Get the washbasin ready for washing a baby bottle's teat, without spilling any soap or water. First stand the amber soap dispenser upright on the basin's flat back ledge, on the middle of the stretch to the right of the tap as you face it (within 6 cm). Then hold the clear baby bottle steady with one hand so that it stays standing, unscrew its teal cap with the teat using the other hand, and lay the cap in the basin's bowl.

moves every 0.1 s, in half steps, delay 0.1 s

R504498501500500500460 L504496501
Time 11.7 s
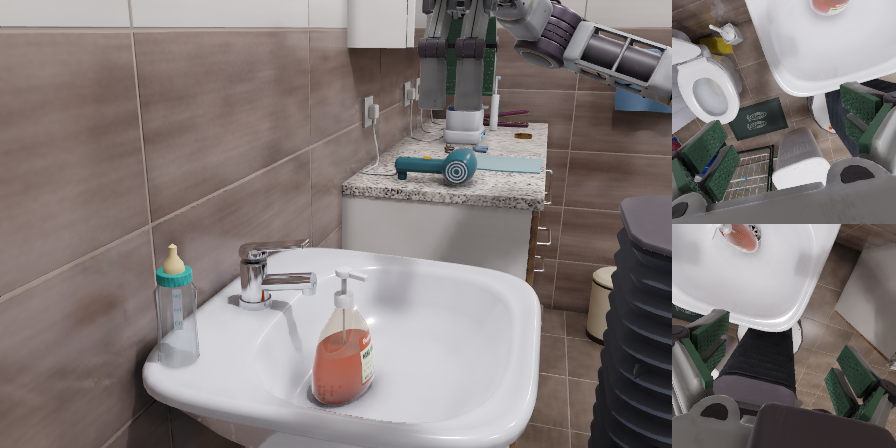C517 R544517504500600500533500594112e605502572 L528514400499600500532500595112e603481337

R498508493501502504460e501496498
R492522482504504512460e503486497
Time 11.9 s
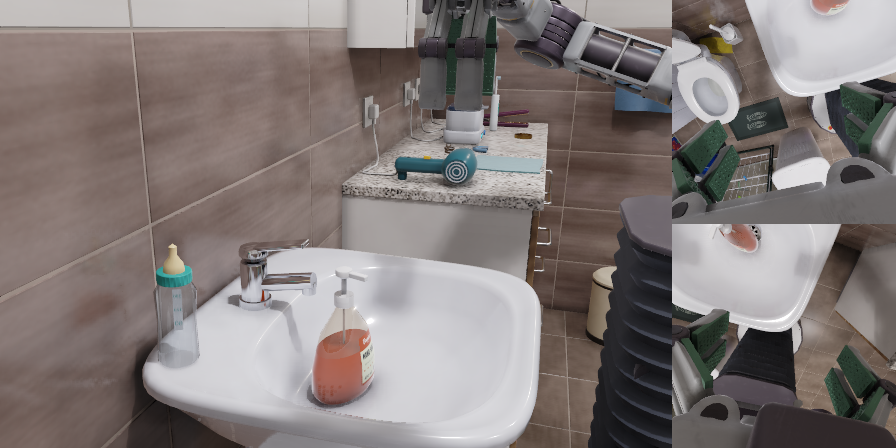C517 R544517504500600500533500594109e605502572 L528514400499600500532500595112e603481337

R481542465507506522466e508470495
R472564449511508529500e501472485
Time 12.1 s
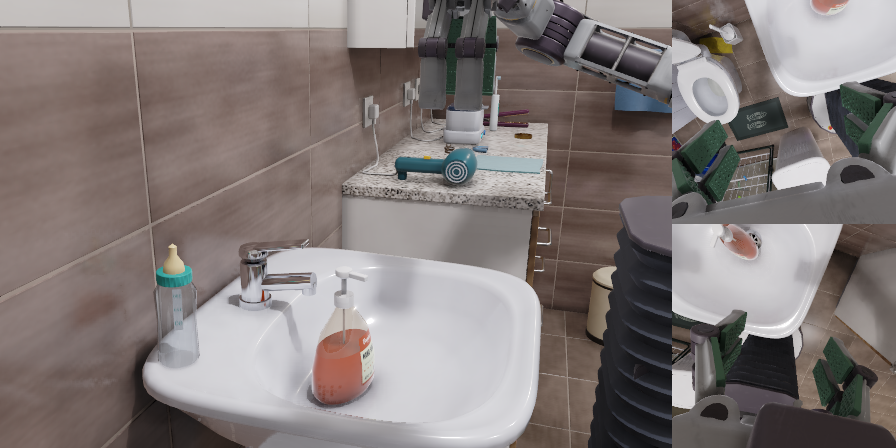C517 R543521501494600502535500594076e605501572 L528514400499600500532500595112e603481337

R466576441513512535500e488490474
R463580438514512537500
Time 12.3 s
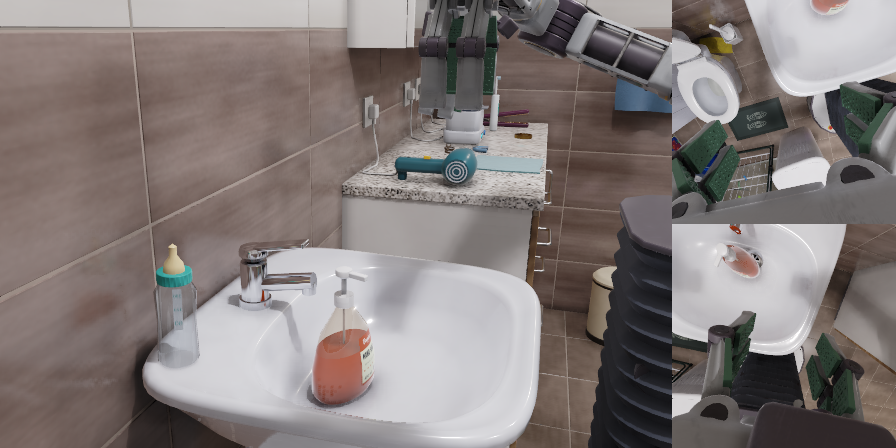C517 R539529495483598507538500592070e606497570 L528514400499600500532500595112e603481336

R463578438514510537500
R466578436516510538500
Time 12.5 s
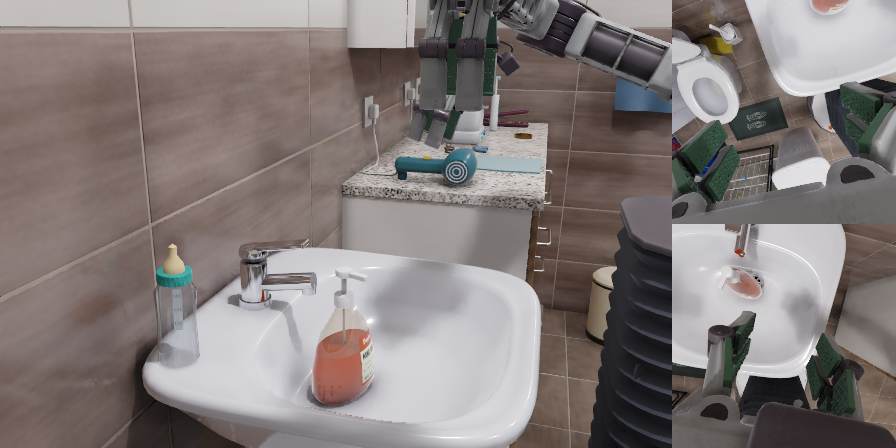C517 R535536489474596513542500591070e604497566 L528514400499600500532500595112e603481337

R466580436517512536500
R466580436517512536500
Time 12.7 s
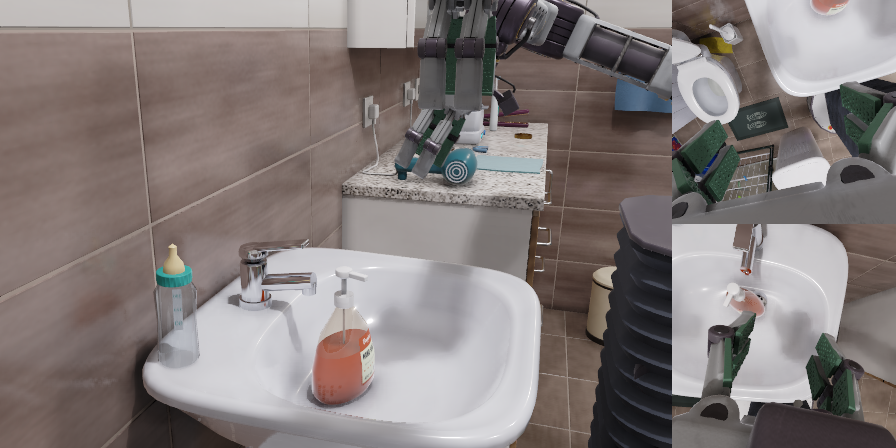C517 R530547481459589522546499589070e600498560 L527514400499600500532500595112e603480337

R464580436519512537500
R466578436519510535500
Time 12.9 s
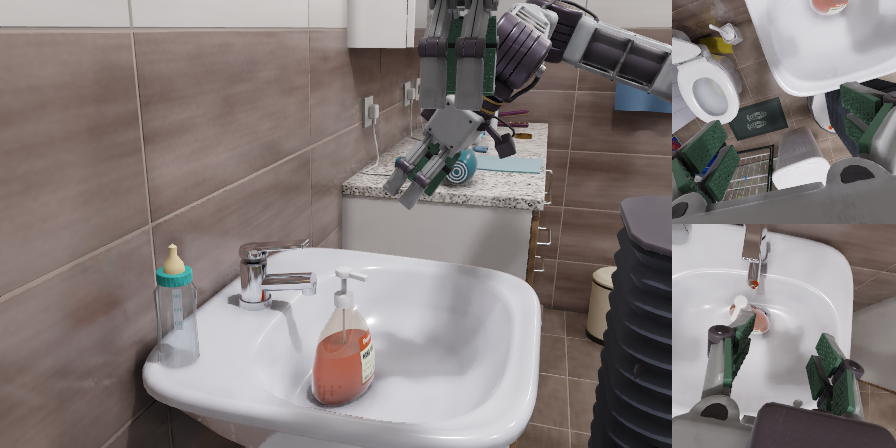C517 R526556474450581530551500586070e596499551 L528514400499600500532500595112e603480337

R465576438519510535500e471538387
R466572441520510533500e471576392
